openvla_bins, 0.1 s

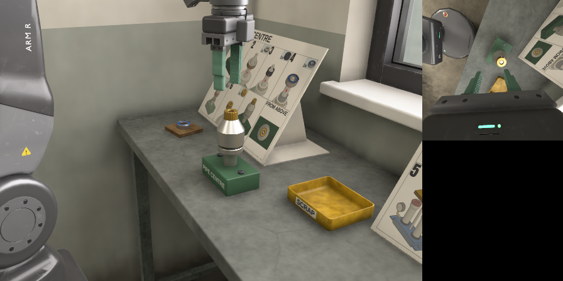R 31 -115 765, -1 92 39, 53 -33 78, 50. Base. Camera 425, 0 -92 -39

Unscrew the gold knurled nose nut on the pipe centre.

129 129 131 128 143 132 116 128 128 128
